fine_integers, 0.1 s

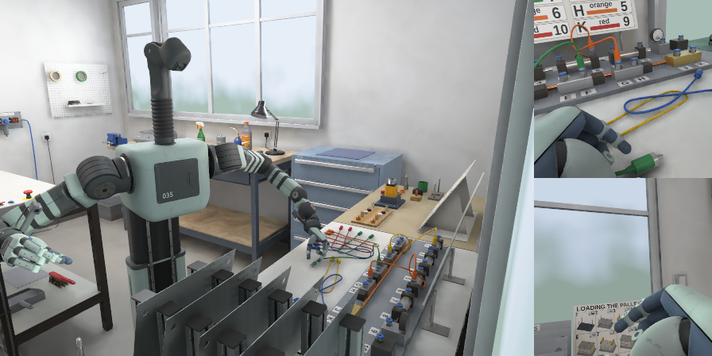R 447 -387 320, 57 72 -41, 81 -37 46, 17, tips 13 19 105, 13 60 105, 5 37 62, -8 34 55. L 330 408 25, 22 -64 -73, -95 -30 -2, 17, tips 13 -19 105, 12 -60 105, 5 -37 63, -9 -34 56. Base. Camera 1168 -483 632, -75 61 -25, 63 78 -1
44747,-38679,32031,-18719,-16234,-15781,1674,1268,1876,10489,1265,5950,10535,507,3669,6209,-812,3396,5527,32952,40772,2471,20871,-15420,8364,1722,1252,-1871,10465,1249,-6023,10515,547,-3683,6266,-871,-3420,5582,0,0,0

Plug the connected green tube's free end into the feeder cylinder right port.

44725,-38665,32045,-18717,-16224,-15778,1663,1240,1915,10445,1266,5952,10515,513,3604,6191,-814,3415,5449,33502,40340,1283,20782,-15504,8291,1740,1248,-1894,10463,1242,-6005,10516,544,-3691,6220,-872,-3369,5543,-4,-6,-2
